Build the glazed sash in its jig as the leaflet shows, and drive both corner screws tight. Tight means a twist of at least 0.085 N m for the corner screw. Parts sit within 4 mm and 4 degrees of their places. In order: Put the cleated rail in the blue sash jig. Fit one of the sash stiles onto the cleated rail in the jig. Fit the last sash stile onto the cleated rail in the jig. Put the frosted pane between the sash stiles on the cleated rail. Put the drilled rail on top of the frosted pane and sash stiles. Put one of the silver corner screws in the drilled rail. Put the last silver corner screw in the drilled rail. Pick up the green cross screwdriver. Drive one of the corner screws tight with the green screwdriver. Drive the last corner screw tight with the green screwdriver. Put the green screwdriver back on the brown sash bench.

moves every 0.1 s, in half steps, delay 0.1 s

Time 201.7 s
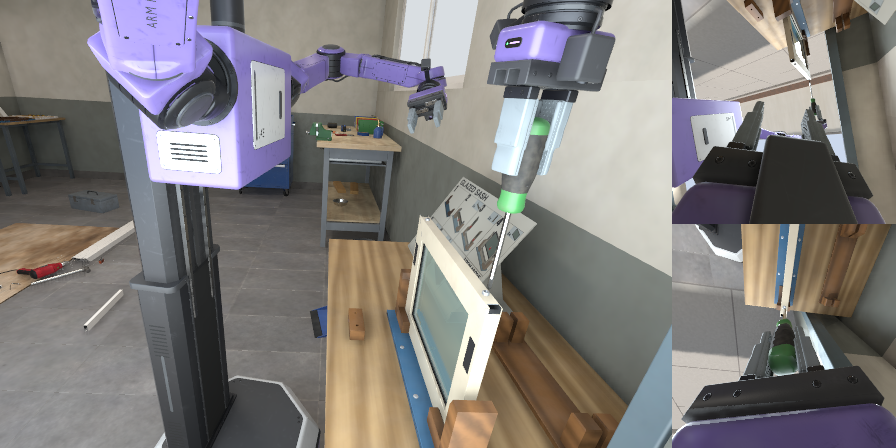C521 R551516338499600501591501541030e473466306 L555516465478552417584467457055e492475548

R500500498500338500500e509536488
R500498498500336500500
R500498500500336500500
R500498502500336500500e509536490
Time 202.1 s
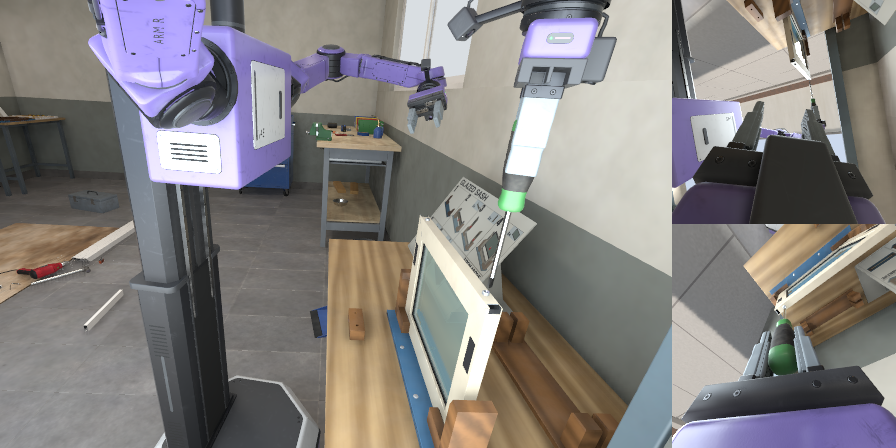C521 R551516338498600500533501595030e475471304 L555516465478552417584467457055e492475548

R500500502500336500500
R498500501500336500500
R498500501500336500500e506536491
R498500501500336500500
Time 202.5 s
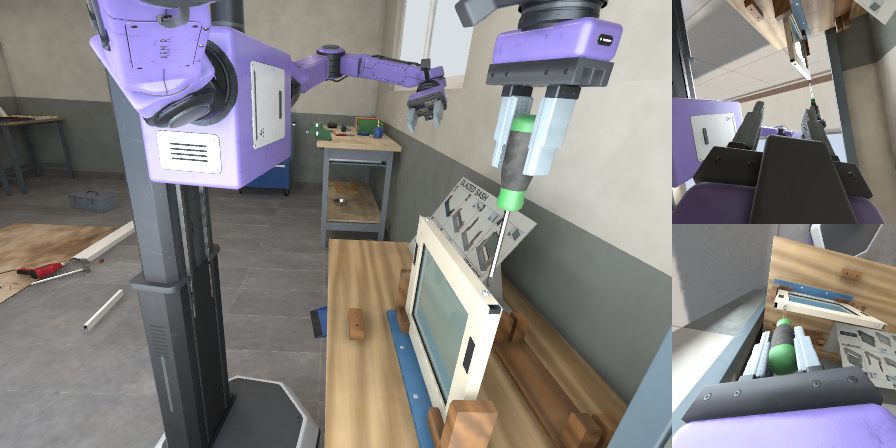C521 R550515338499600499451500587030e476476303 L555516466478552417584467457055e492475548

R498500501500336500500
R498500500500336500500e508536494
R498500500498336500500
R500500500500336500500
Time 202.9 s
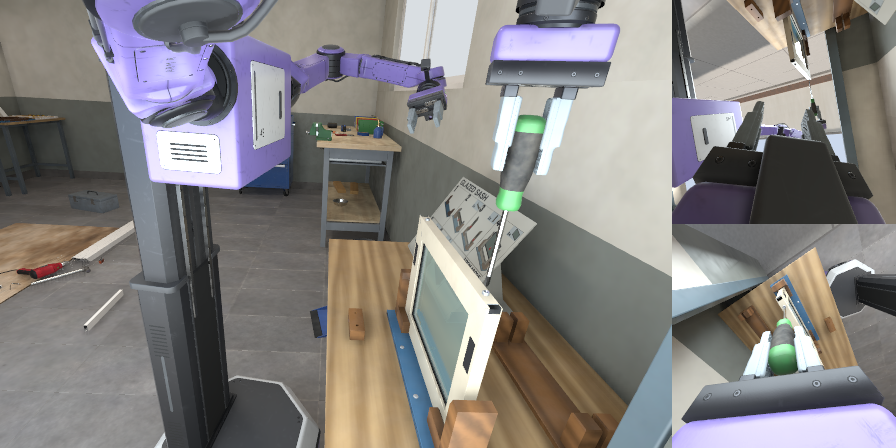C521 R550515338500600499403500522030e477481302 L555516466478552417584467457055e492475548

R500500500500336500500e511534498
R500500500500336500500
R500500500500336500500
R500500500500336498500e512538501
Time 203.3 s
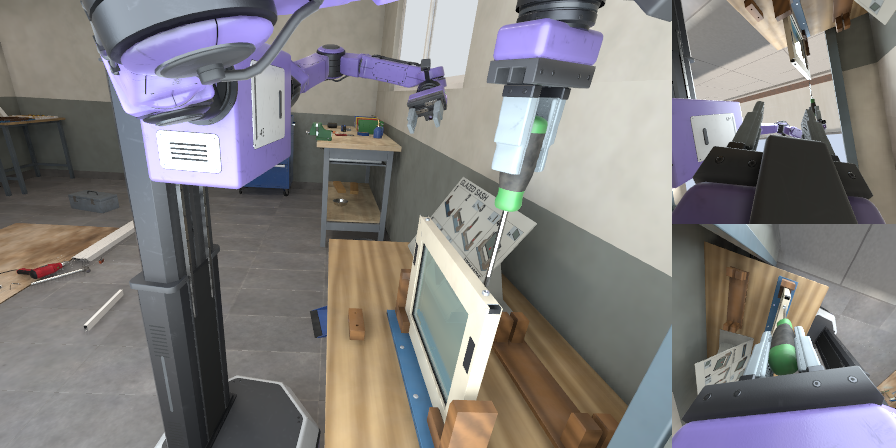C521 R550516337501600499418500443030e478486301 L555516465478552417584467457055e492475548

R499498498500344500500
R498498500500384500500
R499500498500428500500
hold
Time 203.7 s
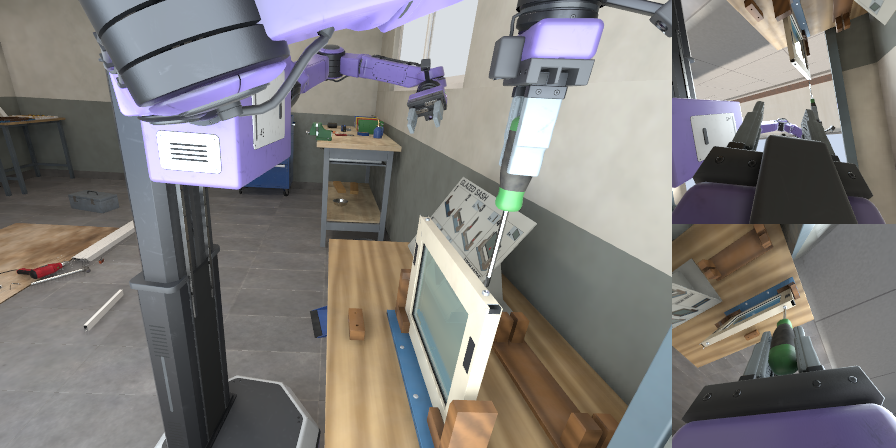C521 R550515337502600500484501401030e480491302 L555516466478552417584467457055e492475548

R500500500
hold
hold
R500504500500486500500
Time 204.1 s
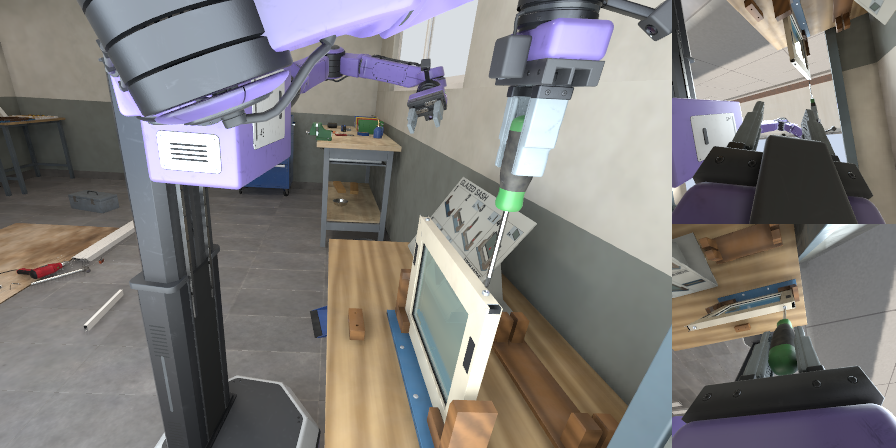C521 R550516337502600501498501400030e480492302 L555516466478552417584467457055e492475548

R502510500500472500500
R501516502500472500500
R501520502500488500500
R500516502500536500500
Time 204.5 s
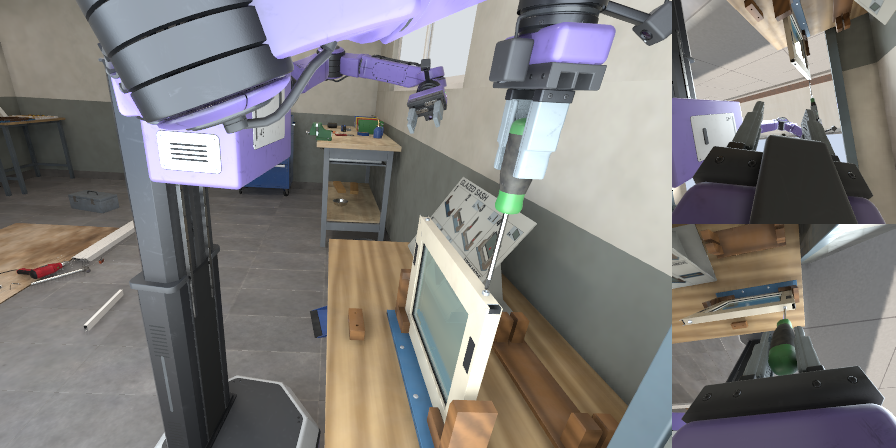C521 R550517337502600501507501400030e480493302 L555516466478552417584467457055e492475548

R498510500500588500500e491492496
R498510500500630500500e489484495
R499508498500652500500
R500508498501660502500
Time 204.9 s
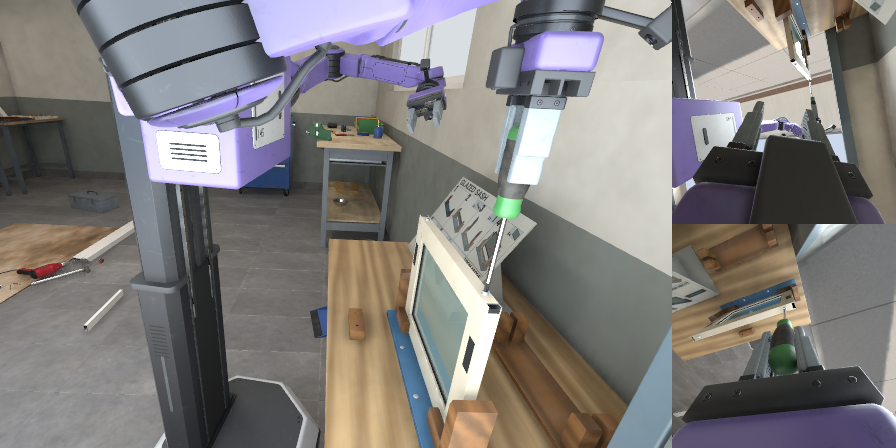C521 R550518337502600500479501402030e479492301 L554516466478552417584467457055e492475548

R500508498501662502500
R500508498501664502500e492472500
R500508500500664502500e492476500
R500508500500666502500
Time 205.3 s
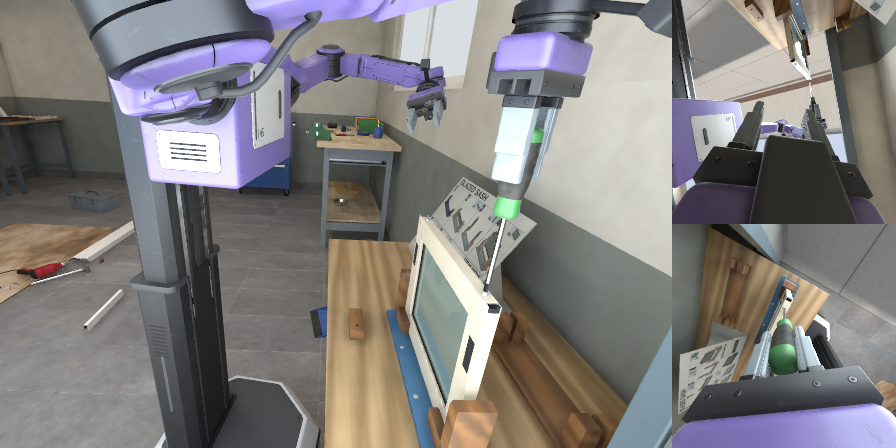C521 R550518337502600499415501448030e478487301 L555516466478552417584467457055e492475548

R500508498500666502500
R500508498502666500500
R500508498502664500500e491474502
R500508498502664500500e495474505
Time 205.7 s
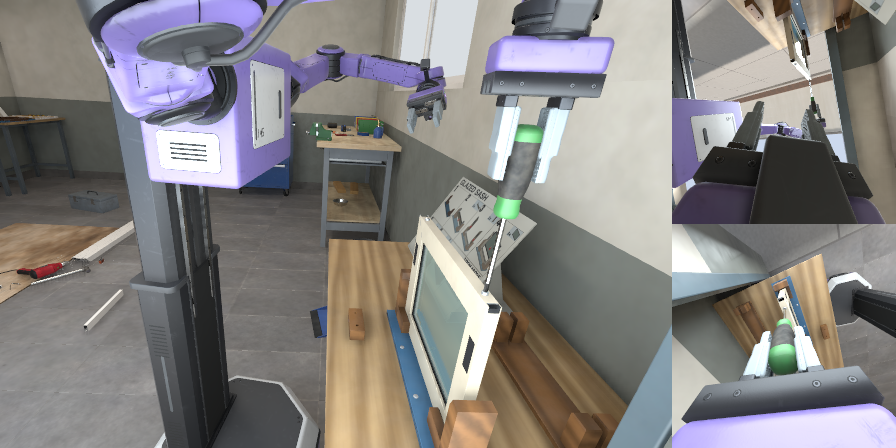C521 R550518338500600498404501528030e477483301 L555516466478552417584467457055e492475548

R502508499502664500500e497476505
R502508500502664500500e496472507
R502508500500666500500e496470507
R502510500500666500500e494470507
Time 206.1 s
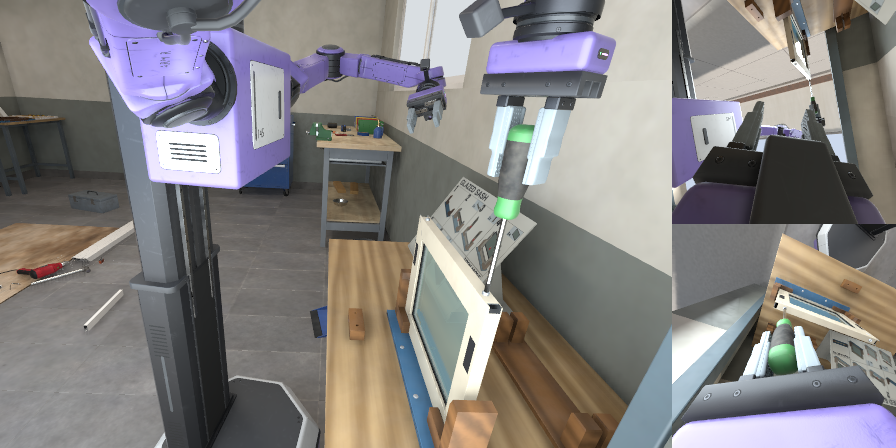C521 R550518338499600499456501590030e476479302 L554516466478552417584467457055e492475548

R500510498502666500500e492470506
R500508498502666500500e492468508
R501508496502664500500e490468508
R500508498502664500500e489468510
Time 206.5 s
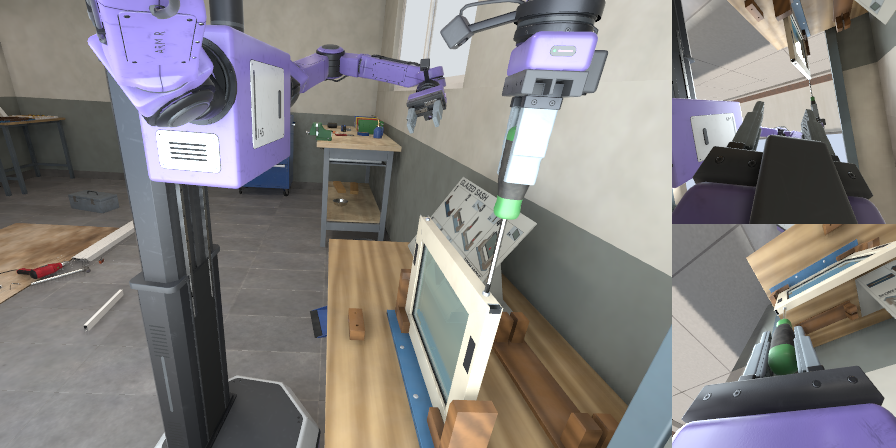C521 R550518338499600500537501593030e475474303 L554516466478552417584466457055e492475548

R500508498500664500500e489468510
R500508498500666500500e489466512
R500508498500656500500e491468512
hold
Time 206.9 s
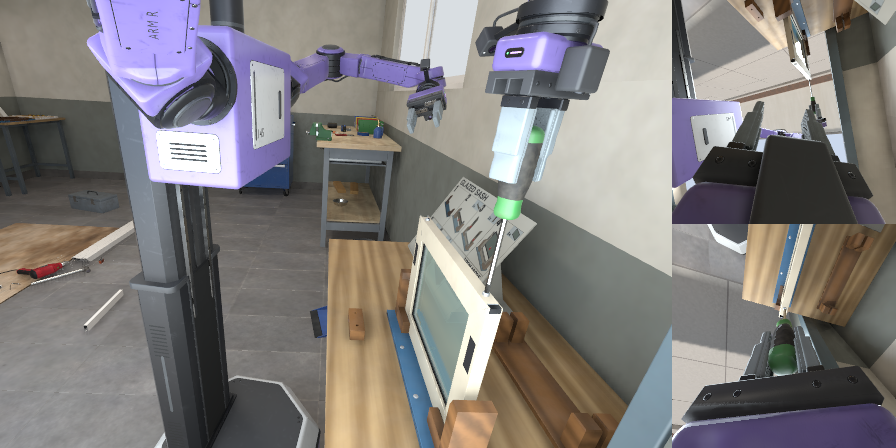C521 R551518338499600501593500536030e474469305 L555516466478552417584467457055e492475548

R501504496500550500500
R501494496500498502500
R501484496500462502500
R500482498500422500500
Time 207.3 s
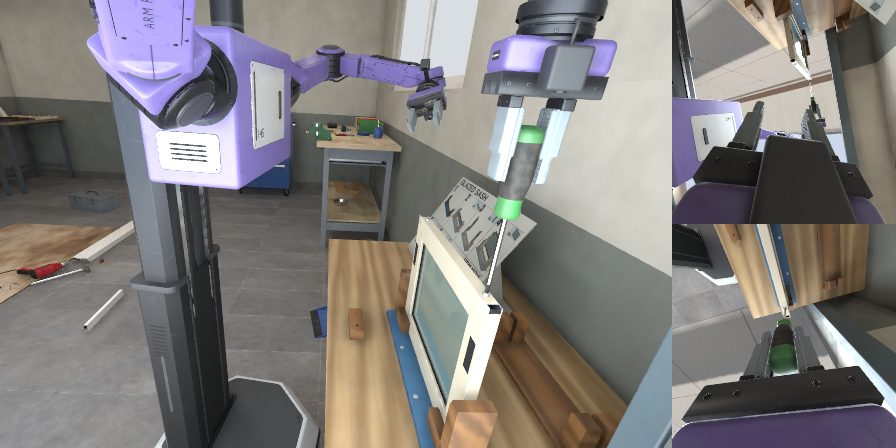C521 R551518338500600502600500495030e473466306 L555516466478552417584467457055e492475548

R500484500500386500500e508522492
R500492502500358500500e511532488
R500498502500344500500e513538487
R500500500500340500500
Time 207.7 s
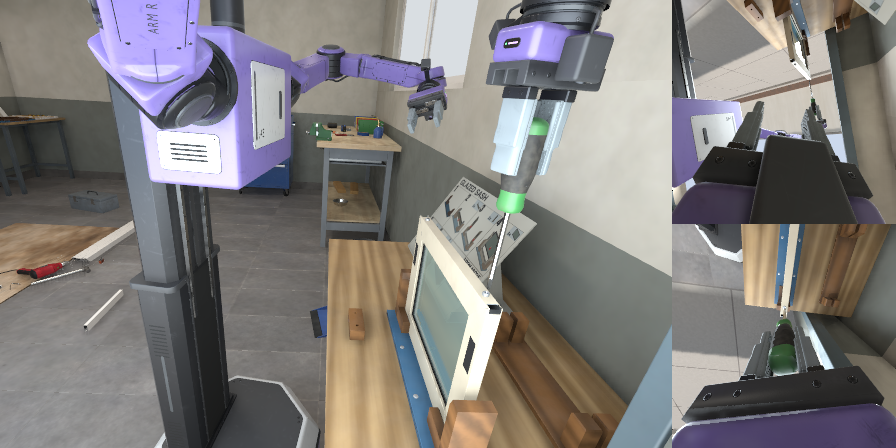C521 R551516338499600501591500541030e474468305 L555516466478552417584467457055e492475548

R500502500500338500500e507538487
R500500500500336500500
R500500502500336500500
R500498502500336500500e510534492
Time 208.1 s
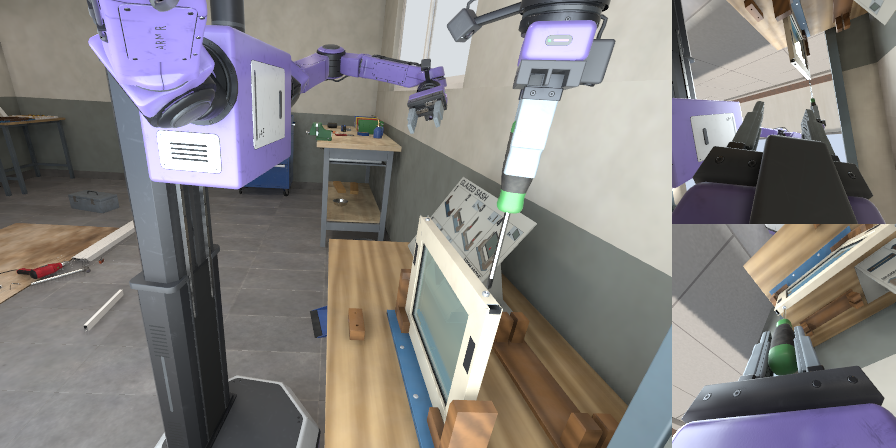C521 R551516338498600500532500595030e475473304 L555516465478552417584467457055e492475548

R500498502500336500500
R500500500500336500500
R499500498500336500500e508536494
R499500498500336500500
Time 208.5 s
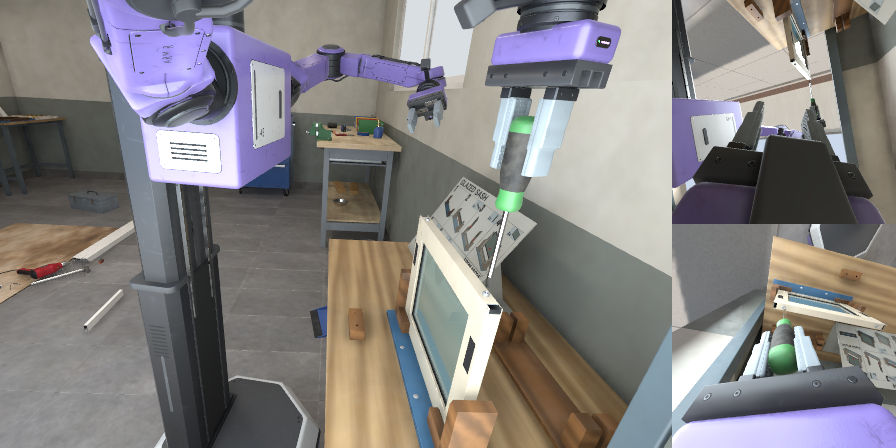C521 R550516338499600499451500587030e476478303 L555516466478552417584467457055e492475548

R496500499500336500500
R498500500500336500500e507534496
R498500500500336500500
R500500498500336500500
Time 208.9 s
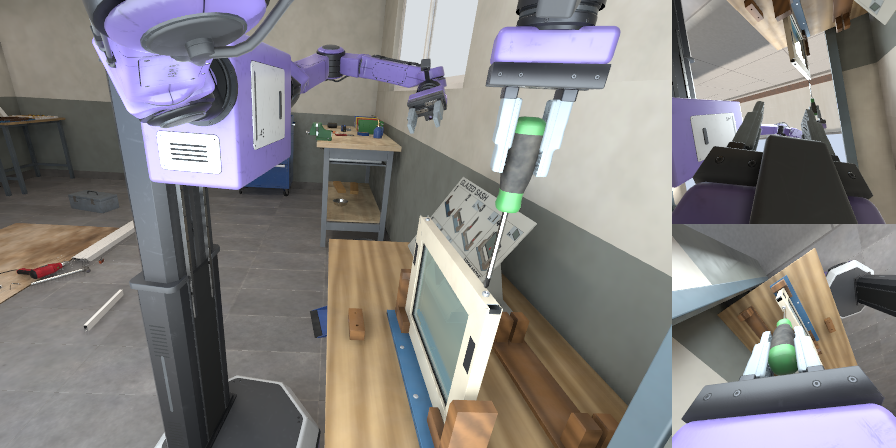C521 R549516338500600499403500522030e477483302 L555516466478552417584467457055e492475548

R500500498500336498500e509536498
R500500498500336498500
R500500500500336498500
R500500500500336500500e514534503
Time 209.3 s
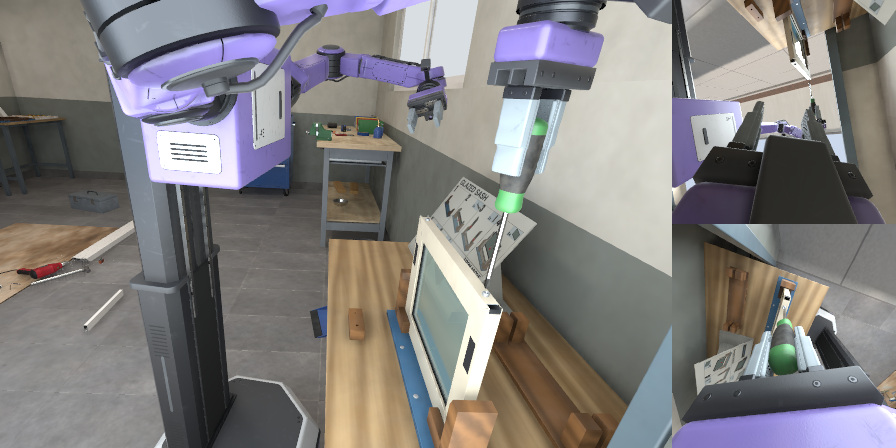C521 R550516337501600499418500443030e479488301 L555516466478552417584467457055e492475548

R500500500500344500500
R500500500500384500500e506516501
R500500500500428500500
hold
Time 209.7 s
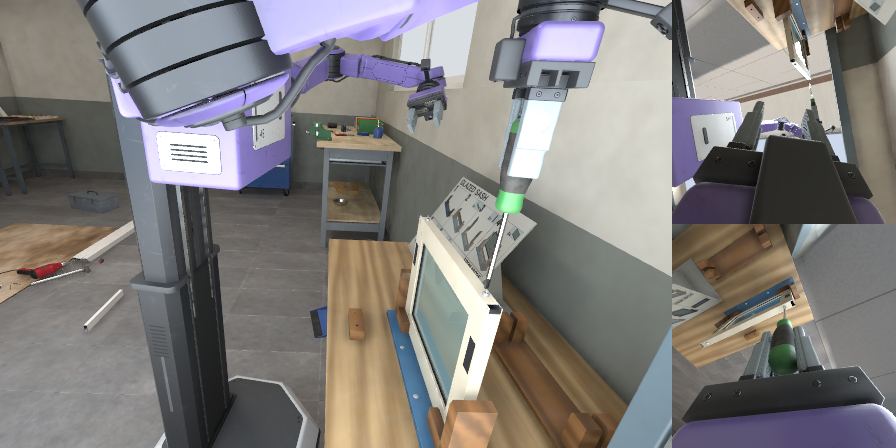C521 R550516337501600500484501401030e480493302 L555516466478552417584467457055e492476548

R498498500
hold
hold
R502504500500486500500
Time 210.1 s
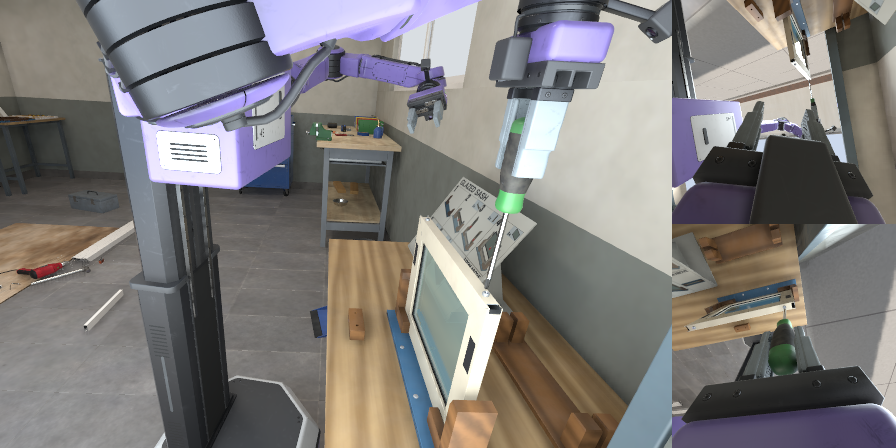C521 R550516337501600501498501400030e480492302 L555516466478552417584467457055e492475548

R502510500500472500500
R504516501500472500500
R501520502500488500500
R501516502500534500500
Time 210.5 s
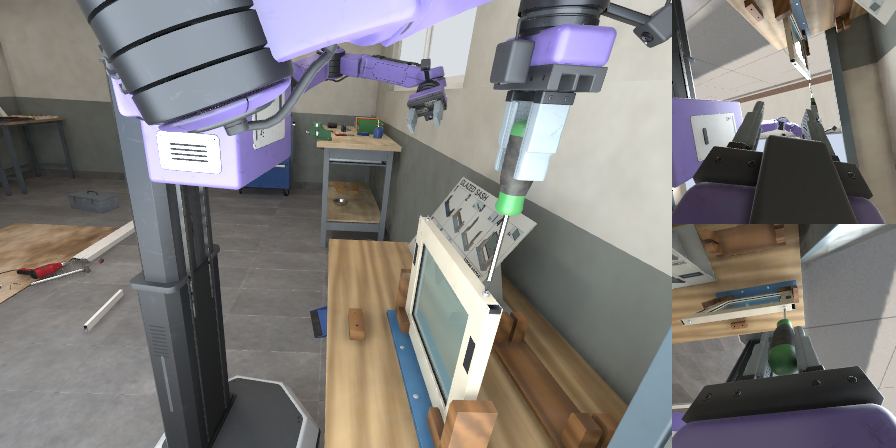C521 R551517337501600501507501400030e480493302 L555516466478552417584467457055e492475548

R500510502500584500500e491490496
R498510501500624500500e489484495
R498508500500644500500e487480495
R500510500502652500500
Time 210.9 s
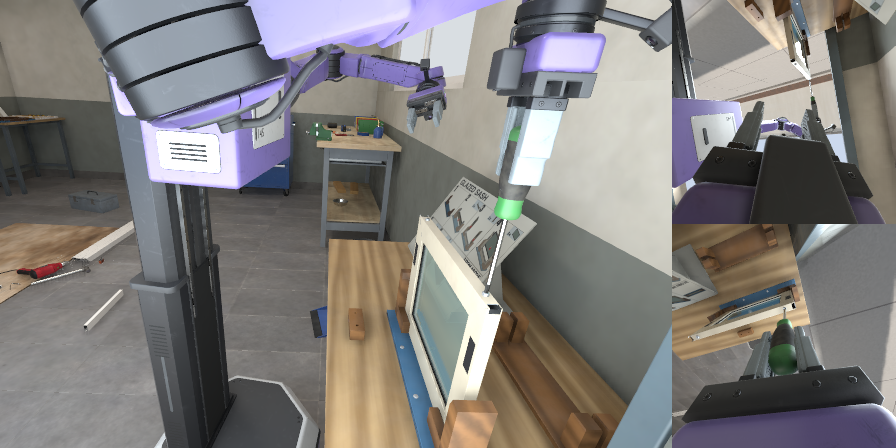C521 R550518337502600500480500402030e480492301 L554516466478552417584466457055e492475548

R500510500502656500500
R500510500502656500500
R500510500502658500500e492474500
R500510500502658500500e492478500
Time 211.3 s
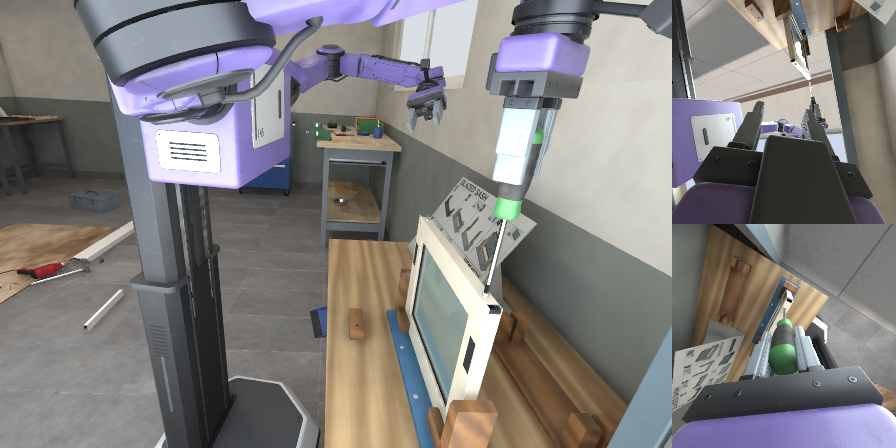C521 R550518337502600498417501444030e478488301 L554516466478552417584467457055e492475548

R501510502502658500500
R500510502502658500500
R500510502504658501500
R500510500504658501500e493476502
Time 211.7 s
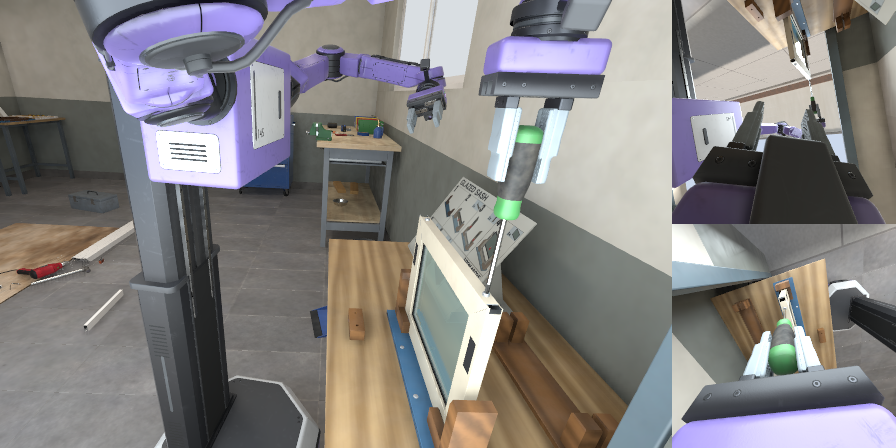C521 R550518338501600497402502519030e477484301 L554516466478552417584467457055e492475548

R500510500504650501500
R500510500504614501500
hold
hold
